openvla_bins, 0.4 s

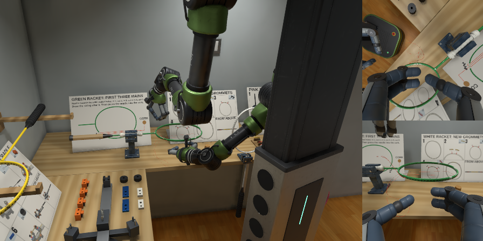R 1 123 1289, -20 -19 96, 97 -15 17, 29, tips 0 -23 130, 12 22 131, -12 22 131. L -116 -8 1331, -4 91 40, -76 -29 58, 7, tips 0 13 130, 12 -12 131, -12 -12 130. Base. Camera 1561, 3 -91 -42

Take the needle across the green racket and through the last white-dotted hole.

128 128 128 128 128 128 59 128 128 128 128 128 128 128 128 128 143 158 157 111 132 117 15 128 128 128 128 128 128 128 128 128 128 128 128
